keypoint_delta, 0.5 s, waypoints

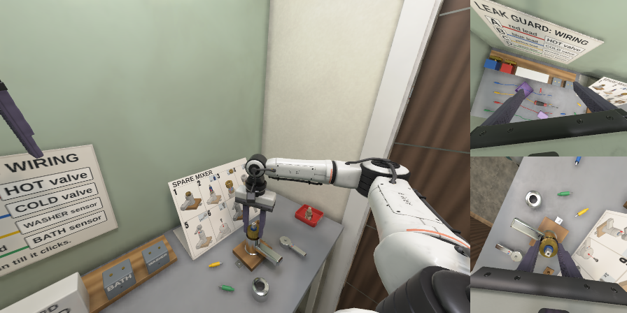R 67 447 451, 0 100 0, -91 0 42, 44. L -398 97 212, -16 95 27, 42 -19 89, 128. Base. Camera 556, 0 33 94, 100 0 0

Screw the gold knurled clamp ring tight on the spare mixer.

R501500500444500473554500528 L500500500502500500500499501 B500500500
